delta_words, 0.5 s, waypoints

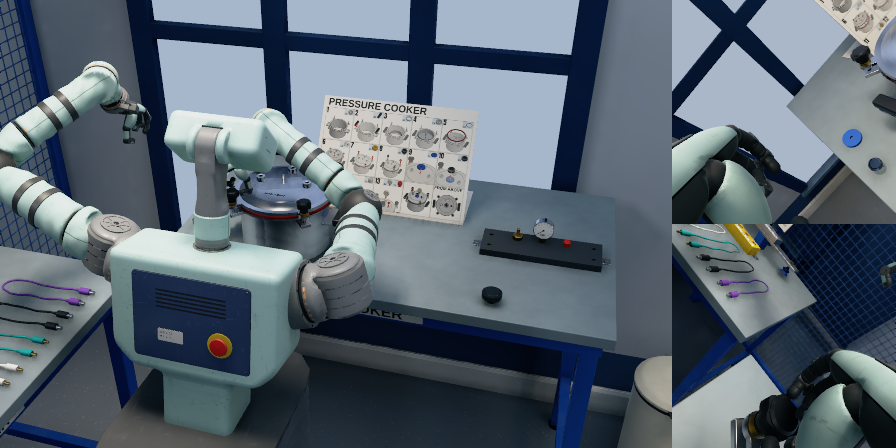R -255 893 1602, 0 100 0, -99 0 15, 25, tips 13 14 90, 13 65 92, 6 36 62. L -474 783 1679, 0 100 0, -32 0 -95, 28, tips 13 -11 91, 13 -67 92, 6 -37 62. Base. Camera 1924, -1 52 85, 100 1 0

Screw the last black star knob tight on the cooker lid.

R left 2 ccw 41 close 5t500501500i501495500m500500500 L left 1t501500500i500500500m500500500 B500500500
